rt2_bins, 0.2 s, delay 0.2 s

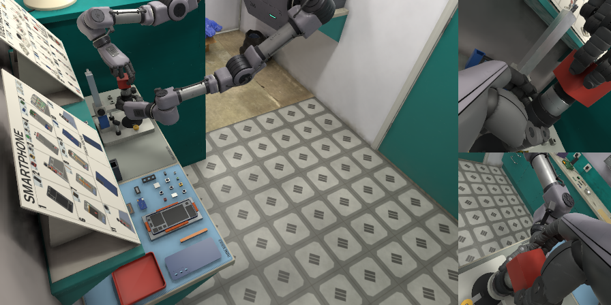R 644 -153 1102, 3 -1 -100, -40 92 -3, 59, tips 15 7 124, 24 82 125, 5 80 125, -11 40 66, -27 38 60. L 648 -146 1008, -12 -97 -23, -99 13 -2, 37, tips 15 -22 124, 23 -74 125, 5 -74 125, -12 -43 56, -28 -40 51. Base. Camera 977 945 1857, -43 -53 -73, -81 59 5

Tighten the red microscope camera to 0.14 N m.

0 127 128 128 130 127 91 210 130 147 124 127 118 126 128 119 126 128 128 126 128 128 126 128 128 128 128 128 128 195 128 128 128 128 128 128 128 128 128 128 128 128 128 128 128 128 128 128
